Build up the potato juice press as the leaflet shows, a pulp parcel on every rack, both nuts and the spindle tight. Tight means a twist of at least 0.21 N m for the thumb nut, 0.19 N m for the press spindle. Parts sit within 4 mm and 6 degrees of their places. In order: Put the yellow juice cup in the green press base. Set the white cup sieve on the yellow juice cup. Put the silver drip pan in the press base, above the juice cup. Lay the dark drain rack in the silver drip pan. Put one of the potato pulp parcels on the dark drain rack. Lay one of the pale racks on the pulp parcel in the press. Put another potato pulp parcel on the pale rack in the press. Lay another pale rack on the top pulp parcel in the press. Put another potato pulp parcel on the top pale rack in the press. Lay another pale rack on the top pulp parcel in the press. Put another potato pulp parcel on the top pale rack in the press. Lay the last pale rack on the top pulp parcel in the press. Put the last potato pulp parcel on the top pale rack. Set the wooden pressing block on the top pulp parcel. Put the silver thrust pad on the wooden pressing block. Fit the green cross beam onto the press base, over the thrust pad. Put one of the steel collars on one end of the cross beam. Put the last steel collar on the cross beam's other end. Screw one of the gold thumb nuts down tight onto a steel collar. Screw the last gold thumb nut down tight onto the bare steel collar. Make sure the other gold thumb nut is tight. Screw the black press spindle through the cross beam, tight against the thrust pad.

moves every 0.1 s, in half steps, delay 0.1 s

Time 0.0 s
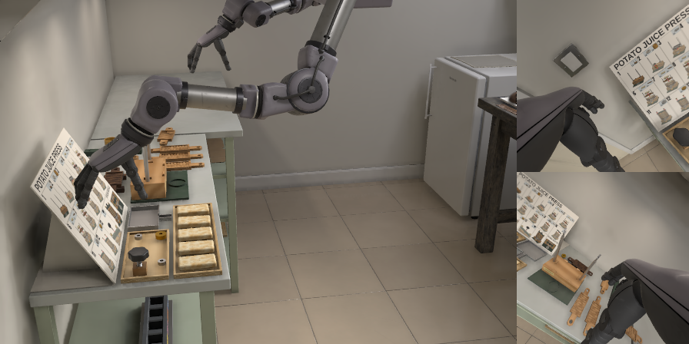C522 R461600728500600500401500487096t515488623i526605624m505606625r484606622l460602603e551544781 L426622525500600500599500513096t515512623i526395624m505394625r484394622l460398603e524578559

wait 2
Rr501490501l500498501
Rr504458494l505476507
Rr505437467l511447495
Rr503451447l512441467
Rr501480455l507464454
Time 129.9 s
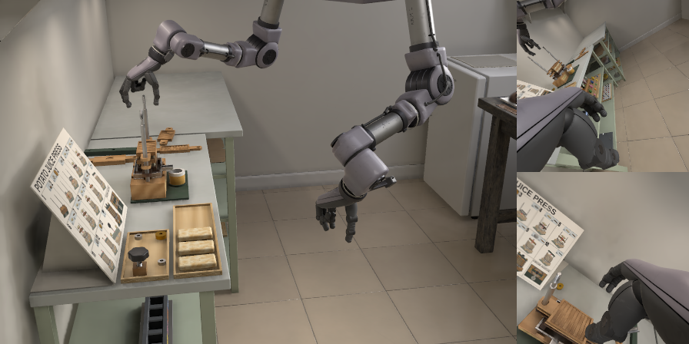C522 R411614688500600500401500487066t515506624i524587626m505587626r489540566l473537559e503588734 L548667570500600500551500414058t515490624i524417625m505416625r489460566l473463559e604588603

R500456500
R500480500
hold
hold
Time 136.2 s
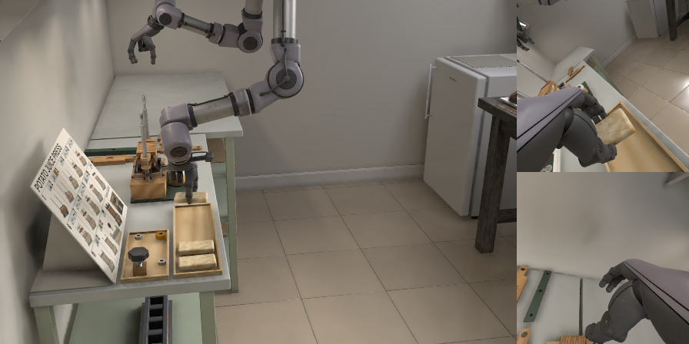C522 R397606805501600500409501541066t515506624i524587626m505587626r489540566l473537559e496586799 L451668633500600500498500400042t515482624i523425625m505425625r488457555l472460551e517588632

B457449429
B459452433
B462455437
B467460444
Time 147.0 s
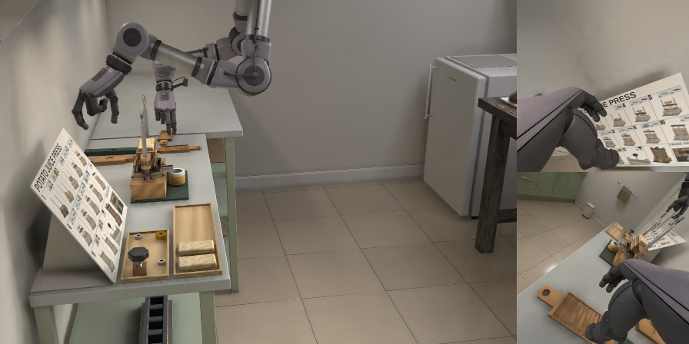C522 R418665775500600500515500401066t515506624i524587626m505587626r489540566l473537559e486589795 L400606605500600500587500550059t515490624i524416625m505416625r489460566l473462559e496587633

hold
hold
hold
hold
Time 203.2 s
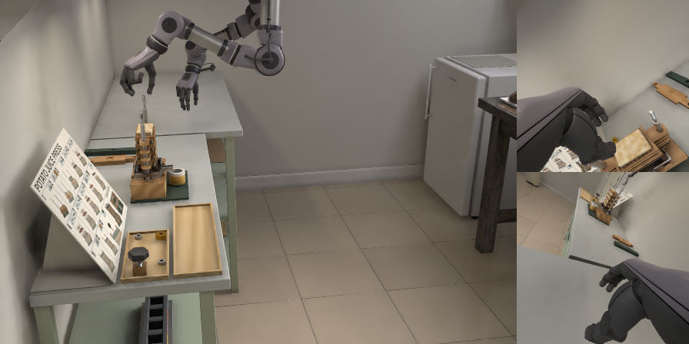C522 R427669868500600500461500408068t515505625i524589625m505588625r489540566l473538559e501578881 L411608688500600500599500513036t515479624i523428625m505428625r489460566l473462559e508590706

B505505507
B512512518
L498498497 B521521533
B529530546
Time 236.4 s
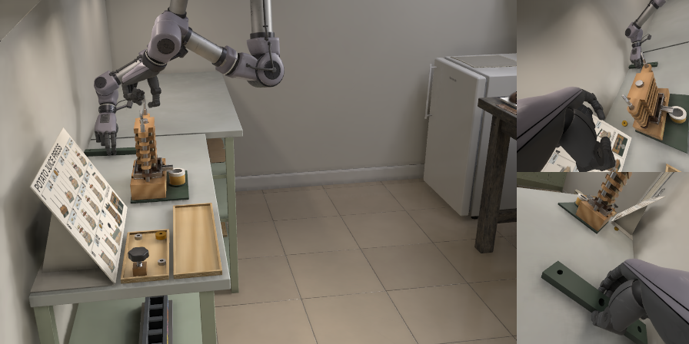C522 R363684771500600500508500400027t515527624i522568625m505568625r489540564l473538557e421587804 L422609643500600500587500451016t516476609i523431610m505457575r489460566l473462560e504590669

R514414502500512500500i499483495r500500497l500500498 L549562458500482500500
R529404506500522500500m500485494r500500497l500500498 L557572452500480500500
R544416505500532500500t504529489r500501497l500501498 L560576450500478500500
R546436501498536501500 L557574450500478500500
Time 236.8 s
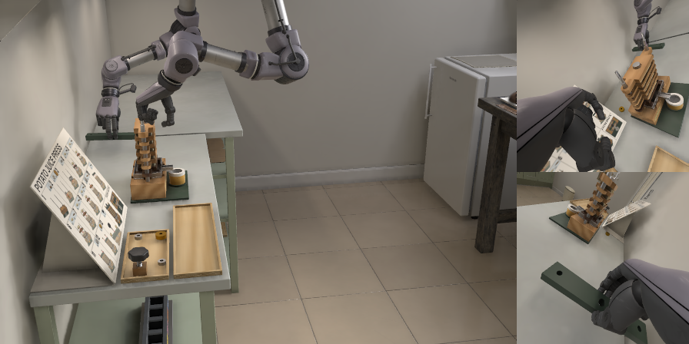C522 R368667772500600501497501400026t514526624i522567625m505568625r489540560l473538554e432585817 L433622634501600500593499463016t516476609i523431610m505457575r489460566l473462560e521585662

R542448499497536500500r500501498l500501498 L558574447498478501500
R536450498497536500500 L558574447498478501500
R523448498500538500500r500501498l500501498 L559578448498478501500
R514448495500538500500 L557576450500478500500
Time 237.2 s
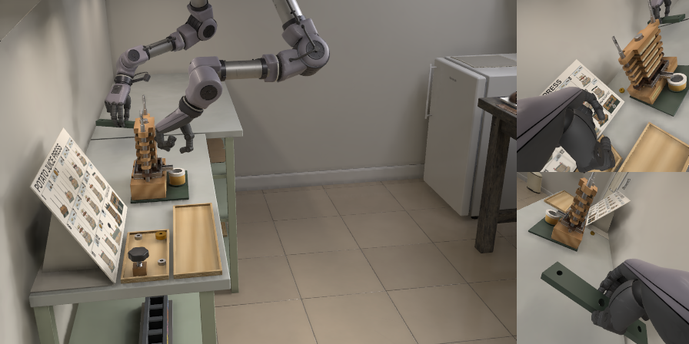C522 R376656772500600500471500404026t514527624i522568625m505568625r488541557l473539552e447580828 L445638623500600500598500478016t516476609i523431610m505457575r489460566l473462560e535578656

R500444490498538501500 L559576448500478500500
R492440489500538500500 L558576447498478501500
R480436487500538500500 L559576448498478501500
R474436485500538500500 L559576448498478501500
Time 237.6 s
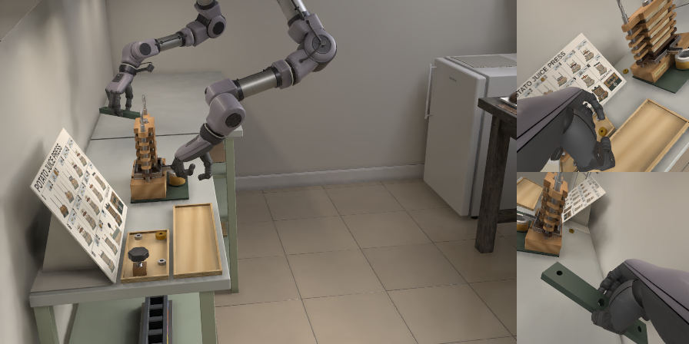C522 R376646770501600500446500416026t514527624i522568625m505568625r488542556l472540551e456578829 L457653613500600500600500494016t516476609i523431610m505457575r489460566l473462560e540574654

R470436483501538502500 L556574448499478498500
R470436483501538502500 L553570450499480498500
R471436484500538500500 L543556460500484500500
R471436484500538500500 L532540473498488501500
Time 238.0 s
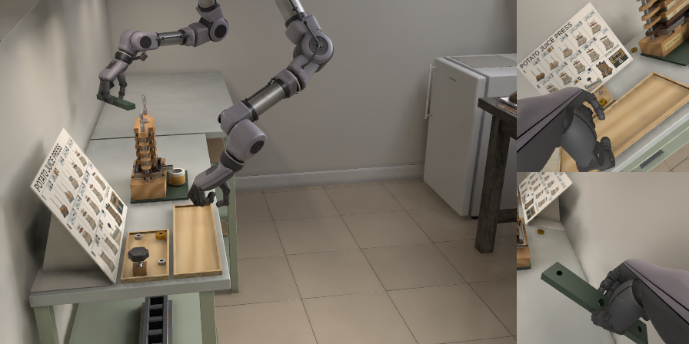C522 R371633767500600500425500434026t514526624i522568625m505568625r488542556l472540551e458580824 L469668602500600501600500509016t516476609i523431610m505457575r489460566l473462560e538574652

R472438483500536500500 L515520486
R472436483500536500500 L505508496499498498500
R471436484501536502500 L497500500
R471436484501538502500
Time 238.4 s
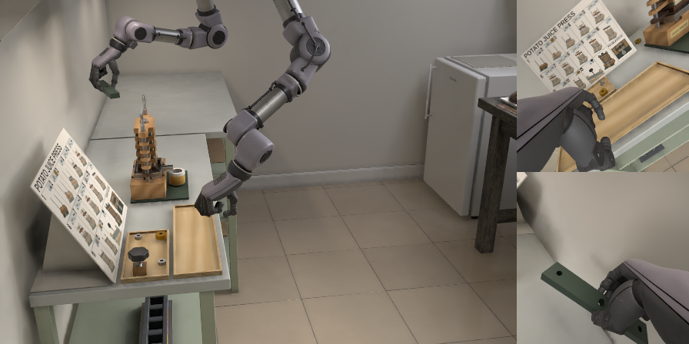C522 R365621763500600499410500456026t514526624i522568625m505568625r488542556l472540551e458585813 L472672600500600500599500513016t516476609i523431610m505457575r489460566l473462560e535575651

R472438483500536500500
R474440485502534499500
R478450487502528499500
R486468491500518500500
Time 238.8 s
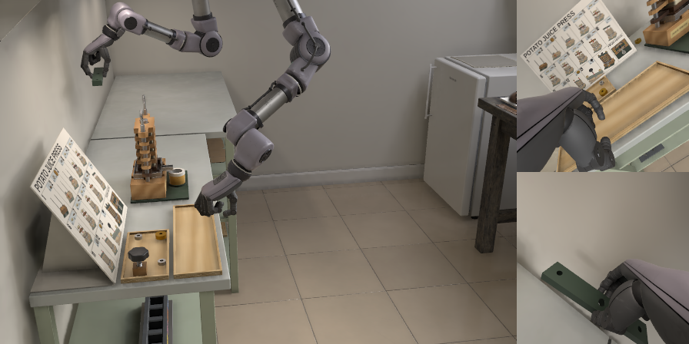C522 R360609760500600500402500481026t514527624i522568625m505568625r488542556l472540551e453591796 L472672600500600500599500513016t516476609i523431610m505457575r489460566l473462560e535575652

R492482496
hold
hold
R500496500
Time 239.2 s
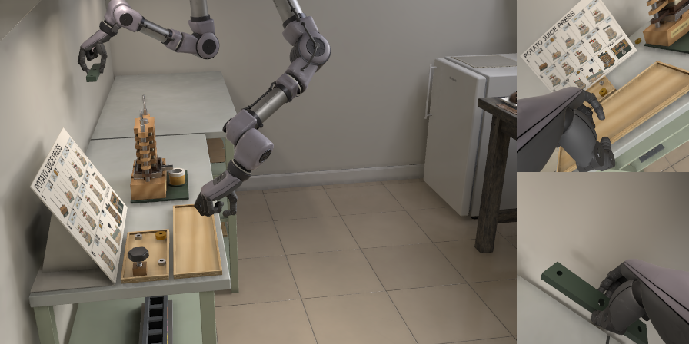C522 R358606760500600499401500487026t514527624i522568625m505568625r488542556l472540551e451591789 L472672600500600500599500513016t516476609i523431610m505457575r489460566l473462560e535575652

hold
hold
hold
R497496502 L498500501
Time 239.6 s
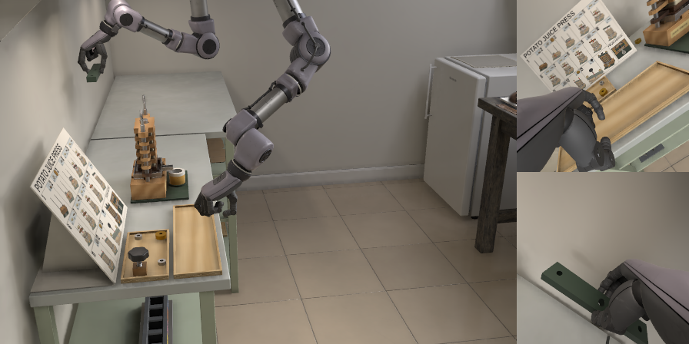C522 R358606760500600499401500486026t514527624i522568625m505568625r488542556l472540551e451591789 L472672600500600500599500513016t516476609i523431610m505457575r489460566l473462560e535575652

hold
hold
hold
hold
B499502500
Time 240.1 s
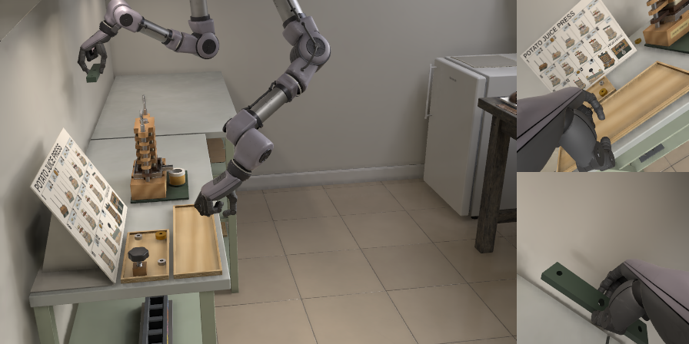C522 R358607760500600499401500486026t514527624i522568625m505568625r488542556l472540551e451591790 L472672600500600500599500513016t516476609i523431610m505457575r489460566l473462560e535575652

B497507500
B494515500
B490523500
L500500497 B487531500
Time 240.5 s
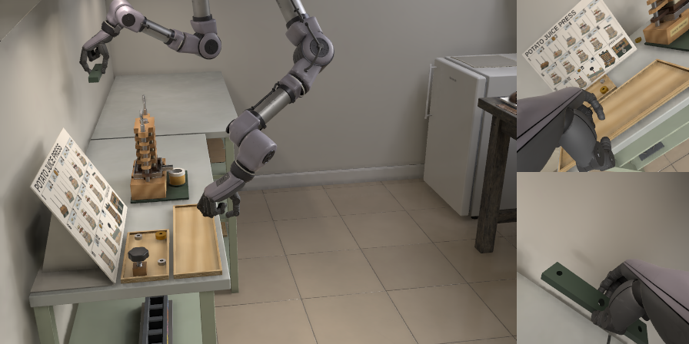C522 R361606757500600499401500486026t514527624i522568625m505568625r488542556l472540551e453591788 L475672597500600500599500513016t516476609i523431610m505457575r489460566l473462560e538575650

B485538500
B482545499
B480550499
B477557500
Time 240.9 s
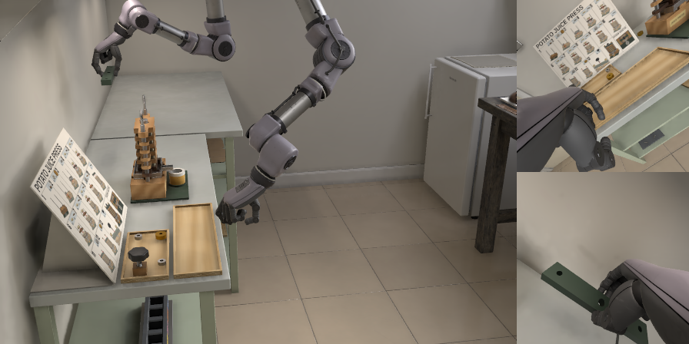C522 R375606747500600499401500486026t514527624i522568625m505568625r488542556l472540551e466591778 L488672586500600500599500512016t516476609i523431610m505457575r489460566l473462560e550575640

B475561500
B474563500
B473567500
B473568500
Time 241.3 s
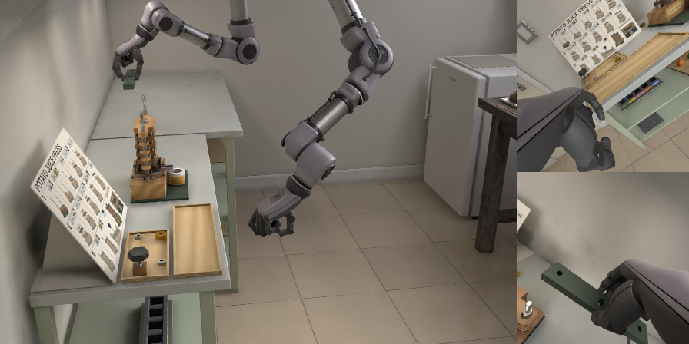C522 R398607730500600499401500486026t514527624i522568625m505568625r488542556l472540551e487591762 L511672570500600500599500512016t516476609i523431610m505457575r489460566l473462560e572575623

B472569500
B472568500
B473566500
L498500501 B475563499
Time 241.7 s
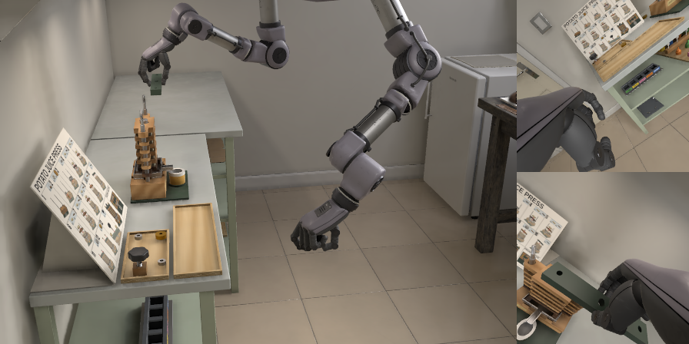C522 R422607711500600499401500486026t514527624i522568625m505568625r488542556l472540551e512591743 L535672551500600500599500513016t516476609i523431610m505457575r489460566l473462560e596575605

B476559499
B478555500
B479552500
Rt505529489r500501500l500501500 B482545500
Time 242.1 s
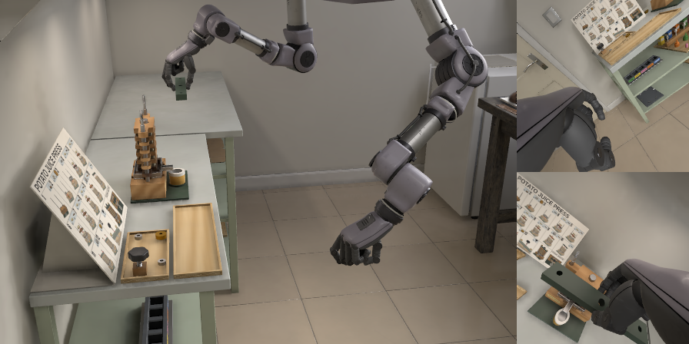C522 R443607695500600499401500486026t514527624i522568625m505568625r488542556l472540551e533591726 L556672534500600500599500512016t516476609i523431610m505457575r489460566l473462560e617575588

B485537500
B488530500
B490523500
B493515500
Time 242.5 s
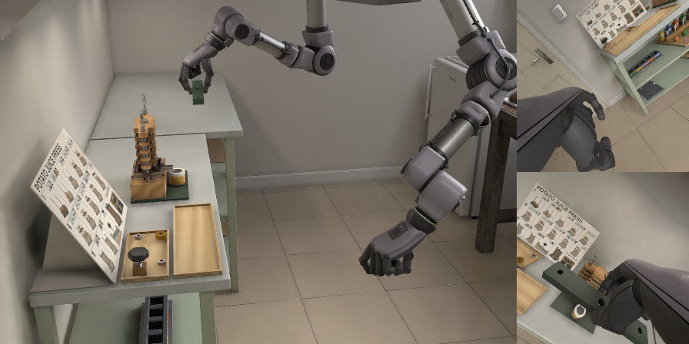C522 R456607685500600499401500487026t516526624i522568625m505567625r488543556l472541551e547591715 L569672524500600500599500512016t516476609i523431610m505457575r489460566l473462560e632575577

B497507500
hold
hold
hold
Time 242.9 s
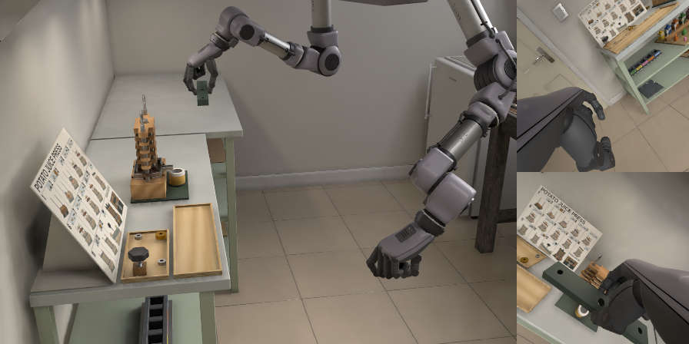C522 R458607683500600499401500487026t516526624i522568625m505567625r488543556l472541551e551591713 L571672522500600500599500512016t516476609i523431610m505457575r489460566l473462560e635575574

hold
hold
R468496504
R433496508t502529489i499484495
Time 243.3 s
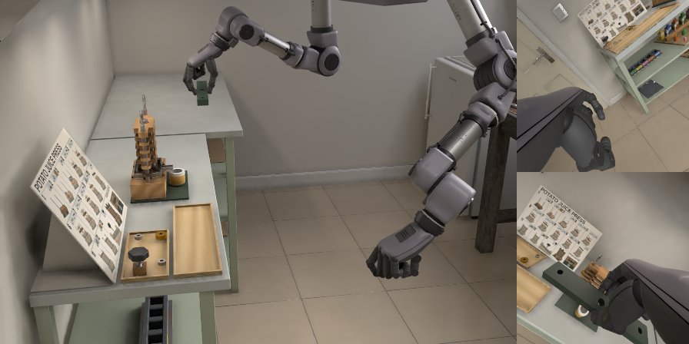C522 R458607683500600499401500487026t516526624i522568625m505567625r488543556l472541551e551591713 L571672522500600500599500512016t516476609i523431610m505457575r489460566l473462560e635575574

R406494511
R397494512
R394496512
R391494514
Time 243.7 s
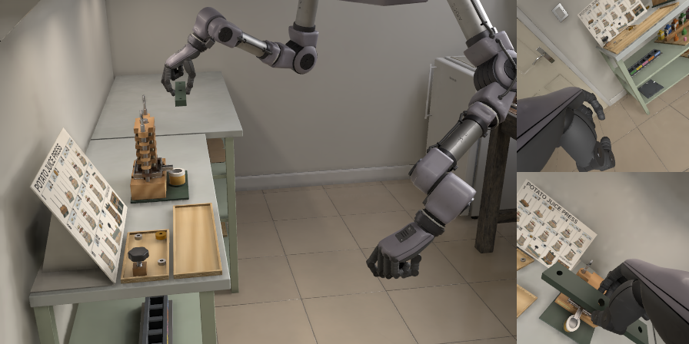C522 R439607685501600500401501486026t515526624i522568625m505567625r488543556l472541551e533590721 L571672522500600500599500512016t516476609i523431610m505457575r489460566l473462560e635575574

R394496512
R400496513501502502500
R419496508
R439494506
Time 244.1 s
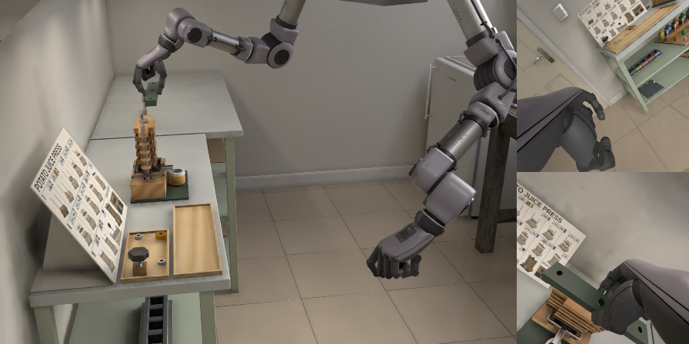C522 R417608688501600500401501487026t515526624i522568625m505567625r488543556l472541551e514585723 L571672522500600500599500512016t516476609i523431610m505457575r489460566l473462560e635575574

R470494503
R488494501
hold
hold
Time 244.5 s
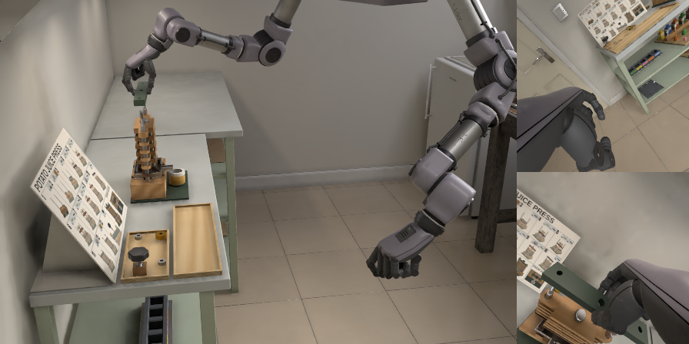C522 R412608688500600500401500487026t515526624i522568625m505567625r488543556l472541551e507583721 L571672522500600500599500512016t516476609i523431610m505457575r489460566l473462560e635575574

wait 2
R497494500
hold
R497492500
R499492498
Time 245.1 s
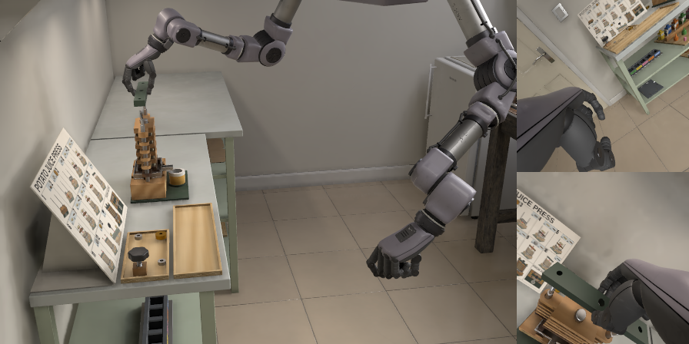C522 R412608688500600500401500487026t515526624i522568625m505567625r488543556l472541551e508583721 L571672522500600500599500512016t516476609i523431610m505457575r489460566l473462560e635575574

hold
hold
hold
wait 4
R498512501497498500500
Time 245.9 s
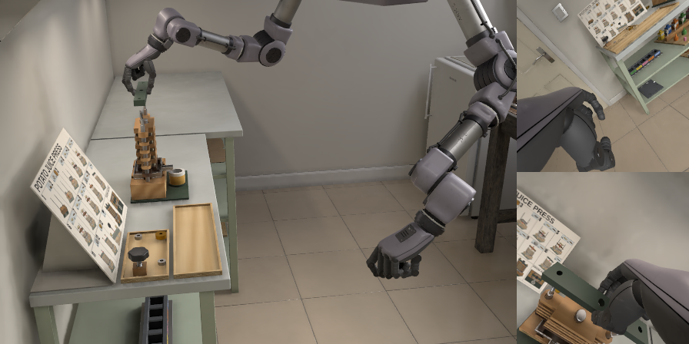C522 R412608688500600500401500487026t515526624i522568625m505567625r488543556l472541551e508583721 L571672522500600500599500512016t516476609i523431610m505457575r489460566l473462560e635575574

R498528501
R500528503497500500500
R498514501
R497502500
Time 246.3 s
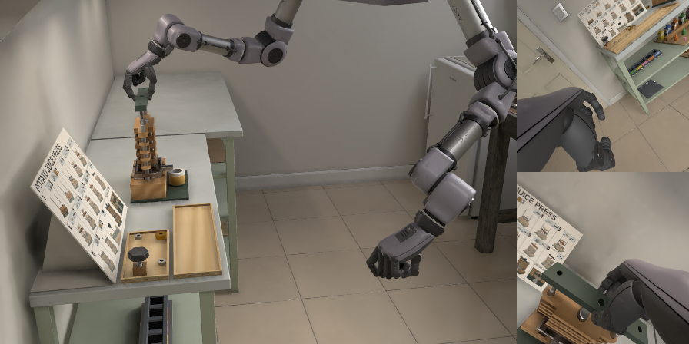C522 R412613688501600498401500487026t515526624i522567625m505567625r488543556l472541551e509584722 L571672522500600500599500512016t516476609i523431610m505457575r489460566l473462560e635575574

hold
hold
hold
R497508500
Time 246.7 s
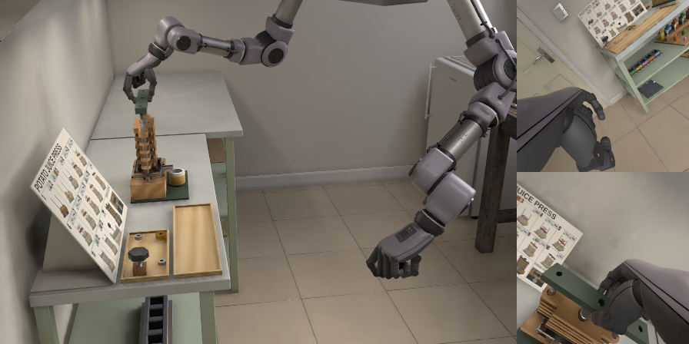C522 R412614688500600498401500487026t514526624i522567625m505568625r488543556l472541551e509584722 L571672523500600500599500512016t516476609i523431610m505457575r489460566l473462560e635575574

R497524500
R498536501
R498536501
R498528501
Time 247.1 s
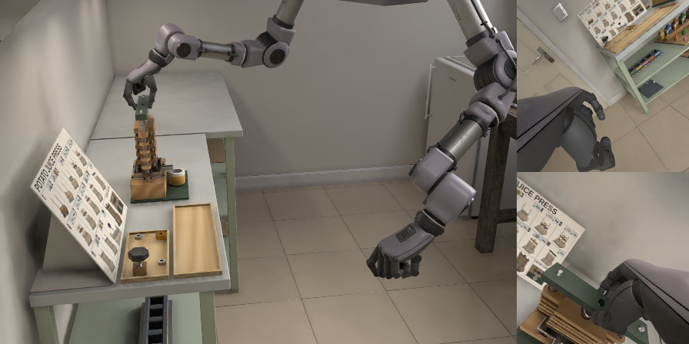C522 R411620688501600498401500487026t514526624i522567625m505567625r488543556l472541551e510584721 L571672522500600500599500512016t516476609i523431610m505457575r489460566l473462560e635575574

R500516500
hold
R498498501
hold
